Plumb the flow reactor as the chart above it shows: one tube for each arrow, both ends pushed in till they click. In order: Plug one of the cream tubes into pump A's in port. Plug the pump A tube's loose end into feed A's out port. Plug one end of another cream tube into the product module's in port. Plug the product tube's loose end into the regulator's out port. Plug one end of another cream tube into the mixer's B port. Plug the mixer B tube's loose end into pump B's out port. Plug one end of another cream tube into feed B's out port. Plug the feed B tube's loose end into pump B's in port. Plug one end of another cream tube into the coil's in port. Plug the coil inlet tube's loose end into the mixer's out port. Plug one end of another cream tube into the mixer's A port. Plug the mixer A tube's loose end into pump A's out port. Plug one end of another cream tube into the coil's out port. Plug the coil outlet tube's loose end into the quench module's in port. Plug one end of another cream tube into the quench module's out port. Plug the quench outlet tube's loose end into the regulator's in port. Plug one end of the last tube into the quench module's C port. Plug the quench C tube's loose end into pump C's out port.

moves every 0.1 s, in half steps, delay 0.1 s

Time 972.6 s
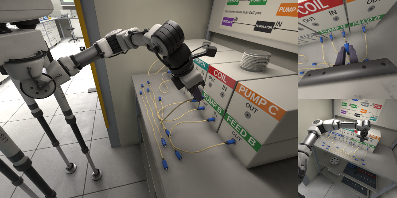C534 R549568352553584512523500403013e464536416

R577516536500500497500e514522489
R553510519e513510484
R533508509
R515504503
R506502501
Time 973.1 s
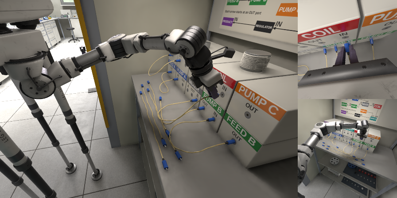C534 R561571358554583513523500403013e467539413

hold
hold
R511502501500500503500
R521502504499500506500
R524502504499500506500
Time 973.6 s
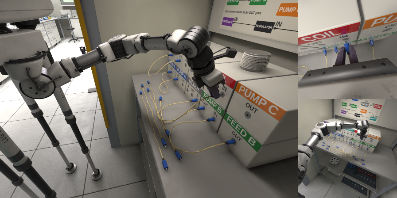C534 R564571358552584512523500403013e468540411

R521500504
R522502505
R527502504
hold
hold
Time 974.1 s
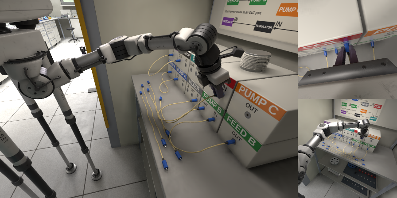C534 R566571359549586512523501403013e470540408

hold
R511502501
R506502501499500493515
R503502500499500496513
hold
